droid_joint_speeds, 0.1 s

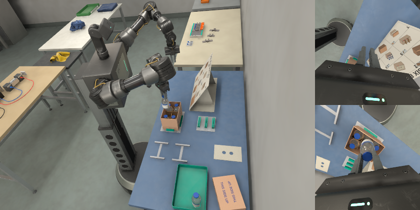R joints 109 0 -105 122 -68 9 -4, 368 -19 261, 0 0 -100, -58 82 0, 27. L joints 122 51 -122 125 -74 13 78, 430 350 297, 0 0 -100, 99 13 0, 12. Torso joints 877. Base. Camera 564 -1090 1222, -17 71 -69, 98 7 -17

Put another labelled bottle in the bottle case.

[-0.01, -0.04, -0.02, -0.02, 0.01, -0.01, 0.02, 1.00, 0.03, 0.03, 0.00, 0.00, -0.02, 0.02, -0.03, 0.89, -0.012, 0.000, 0.000, 0.00]
